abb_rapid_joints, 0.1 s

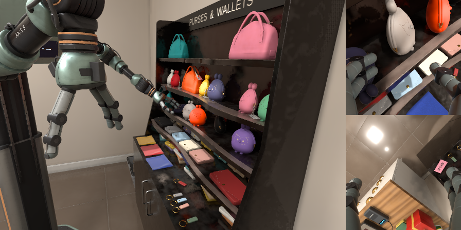R joints 57 0 58 0 -115 -90, 656 -237 490, 0 0 -100, 0 100 0, 126, tips 0 -75 146, 12 74 147, -12 74 147. L joints -33 65 98 -9 -20 159, 479 562 338, 80 20 -57, 13 -98 -17, 82, tips 0 50 145, 12 -49 147, -12 -49 147. Torso joints 941. Camera 945 -489 630, -40 88 -28, 91 42 1
T_ROB_R: MoveAbsJ [56.9,0.0,58.1,-0.1,-115.0,-90.0], vmax, fine, tool0;
T_ROB_R: g_MoveTo 126.1;
T_ROB_R: Set_thumb [0.0,-74.9,145.6];
T_ROB_R: Set_index [11.5,73.6,146.7];
T_ROB_R: Set_middle [-11.5,73.6,146.7];
T_ROB_L: MoveAbsJ [-33.0,64.7,98.2,-8.8,-20.0,159.3], vmax, fine, tool0;
T_ROB_L: g_MoveTo 81.7;
T_ROB_L: Set_thumb [0.0,50.0,145.5];
T_ROB_L: Set_index [11.5,-48.8,146.6];
T_ROB_L: Set_middle [-11.5,-48.8,146.6];
Set_torso [940.7];

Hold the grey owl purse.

T_ROB_R: MoveAbsJ [57.0,0.0,57.9,0.0,-114.8,-90.0], vmax, fine, tool0;
T_ROB_L: MoveAbsJ [-23.8,55.9,91.8,4.7,-16.3,135.7], vmax, fine, tool0;
T_ROB_L: g_MoveTo 81.8;
T_ROB_L: Set_thumb [0.0,50.2,145.5];
T_ROB_L: Set_index [11.5,-48.9,146.6];
T_ROB_L: Set_middle [-11.5,-48.9,146.6];
